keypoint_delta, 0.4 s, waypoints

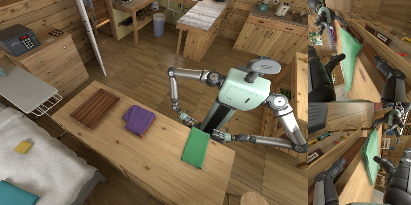R 388 1298 698, 62 47 -63, 33 -88 -34, 71, tips 0 -45 145, 23 103 129, 0 43 147, -23 102 129. L 608 1298 568, -85 47 23, 45 88 -13, 72, tips 0 46 145, 23 -102 129, 0 -44 146, -23 -101 130. Base. Camera 1312, 2 80 60, 100 -2 0

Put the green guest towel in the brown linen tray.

R550502455498504501501496498t500500500i500500500m500500500r500500500 L442506523499499501499499500t500500500i500500500m500500500r500499499 B500500500
